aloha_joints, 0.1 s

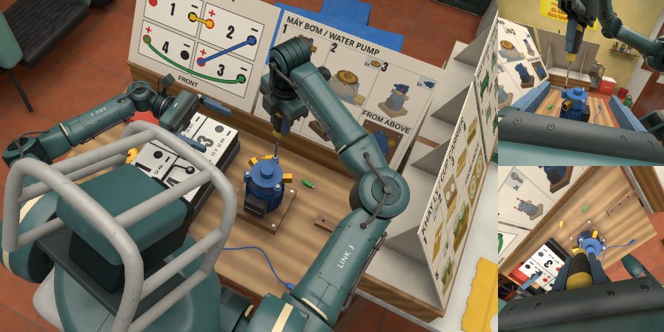R joints 101 11 -83 72 -83 102 -90, 508 -21 314, 1 0 -100, -47 -88 -1, 29. L joints 38 50 -43 91 -32 63 -86, 466 128 244, 0 -100 0, -100 0 0, 110. Torso joints 358. Base. Camera -98 -231 1163, 48 22 -85, 47 -88 3
[0.667, 0.874, -0.750, 1.596, -0.556, 1.095, -1.508, 1.00, 1.765, 0.197, -1.441, 1.255, -1.449, 1.782, -1.569, 0.26, 0.358, 0.000, 0.000, 0.000]

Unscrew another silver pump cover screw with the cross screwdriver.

[0.668, 0.873, -0.751, 1.594, -0.557, 1.096, -1.507, 1.00, 1.750, 0.193, -1.436, 1.241, -1.454, 1.785, -1.814, 0.00, 0.358, 0.000, 0.000, 0.000]
